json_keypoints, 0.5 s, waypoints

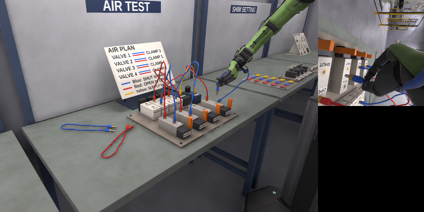R 366 -334 1025, 73 -33 -60, 42 91 0, 0, tips 20 39 125, 21 57 126, 6 32 89, -10 43 110. Base. Camera 1056 571 1361, -33 -86 -39, -93 36 0
{"arm": {"points": [279.0, -293.8, 1096.5, 362.1, -342.9, 1024.5, 370.4, -324.8, 1024.5], "thumb": [19.8, 38.7, 124.7], "index": [21.1, 57.2, 125.7], "middle": [5.5, 32.0, 89.3], "ring": [-9.9, 42.5, 110.1]}, "base": [0.0, 0.0, 0.000]}

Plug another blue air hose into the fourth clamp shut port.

{"arm": {"points": [279.0, -293.7, 1065.8, 362.0, -342.7, 993.7, 370.3, -324.5, 993.6], "thumb": [20.2, 44.8, 122.9], "index": [20.5, 49.3, 122.8], "middle": [5.6, 33.2, 91.3], "ring": [-10.2, 40.9, 108.8]}}
